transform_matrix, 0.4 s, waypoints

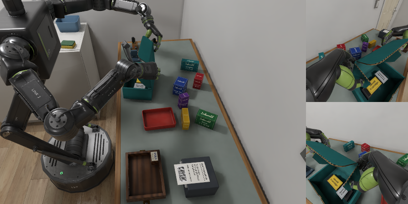R 534 -106 182, -7 65 -75, 99 14 4, 40, tips 14 19 124, 21 74 125, 4 74 125, -12 75 122, -28 77 109. L 573 91 181, -32 -57 -75, -85 53 -4, 25, tips 14 -19 124, 15 -74 125, 6 -43 74, -10 -40 66, -21 -39 59. Base. Camera 475 -893 789, 8 69 -72, 99 -11 1
right matrix: -0.131 0.989 -0.066 0.534 0.742 0.143 0.655 -0.106 0.657 0.037 -0.753 0.182; gripper: 0.040; thumb: 0.014 0.019 0.124; index: 0.021 0.074 0.125; middle: 0.004 0.074 0.125; ring: -0.012 0.075 0.122; little: -0.028 0.077 0.109
left matrix: -0.418 -0.849 -0.324 0.573 -0.626 0.528 -0.574 0.091 0.659 -0.037 -0.752 0.181; gripper: 0.025; thumb: 0.014 -0.019 0.124; index: 0.015 -0.074 0.125; middle: 0.006 -0.043 0.074; ring: -0.010 -0.040 0.066; little: -0.021 -0.039 0.059
base: 0.000 0.000 0.000

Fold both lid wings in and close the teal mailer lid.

right matrix: -0.184 0.983 -0.005 0.517 0.752 0.144 0.643 -0.101 0.633 0.114 -0.766 0.172; thumb: 0.015 0.019 0.125; little: -0.028 0.078 0.109
left matrix: -0.469 -0.843 -0.263 0.558 -0.616 0.526 -0.587 0.093 0.633 -0.113 -0.766 0.170; gripper: 0.024; thumb: 0.016 -0.020 0.124
